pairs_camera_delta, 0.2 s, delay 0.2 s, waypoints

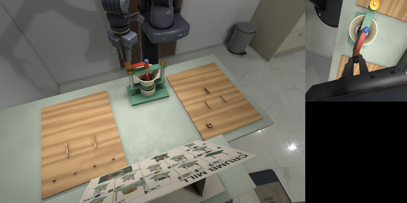R -109 -185 700, 2 55 83, 81 48 -34, 17. Base. Camera 1582, 0 -58 -82

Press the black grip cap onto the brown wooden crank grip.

position x=+0 y=+3 z=+3 rotation rx=-0.2 ry=+0.2 rz=+0.6 grip=-17 | base forward=+0 left=+0 turn_left=+0.0
